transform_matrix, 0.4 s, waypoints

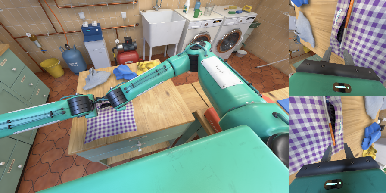R 543 9 893, 55 0 -83, 83 0 55, 40. L 544 152 893, 55 0 -83, -83 0 -55, 40. Base. Camera 128 -21 1429, 60 -17 -78, -28 -96 0
right matrix: 0.001 0.832 0.554 0.543 1.000 -0.002 0.000 0.009 0.001 0.554 -0.832 0.893; gripper: 0.040
left matrix: -0.001 -0.834 0.552 0.544 -1.000 -0.002 -0.004 0.152 0.005 -0.552 -0.834 0.893; gripper: 0.040
base: 0.000 0.000 0.000

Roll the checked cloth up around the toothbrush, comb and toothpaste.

right matrix: 0.000 0.848 0.530 0.544 1.000 -0.001 0.001 0.009 0.001 0.530 -0.848 0.896
left matrix: -0.002 -0.838 0.545 0.543 -1.000 -0.001 -0.004 0.152 0.004 -0.545 -0.838 0.895
base: 0.001 -0.001 0.000
